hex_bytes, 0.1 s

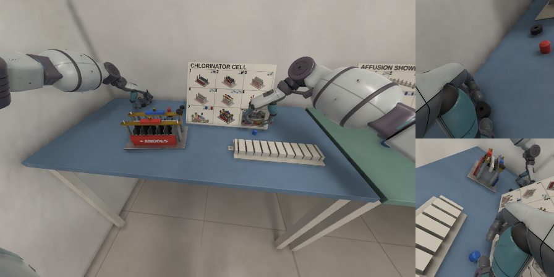R 228 366 532, 0 100 0, -99 0 17, 19, tips 25 31 133, 25 86 135, 9 54 93. L -409 423 810, 0 100 0, -59 0 -80, 22, tips 24 -29 134, 25 -88 135, 9 -55 92. Camera 422, 0 65 76, 100 0 0

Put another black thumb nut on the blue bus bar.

801800800800800800D70800800800800800800800800800800801800800800800D8E8007DA80D81583B7FB800800800
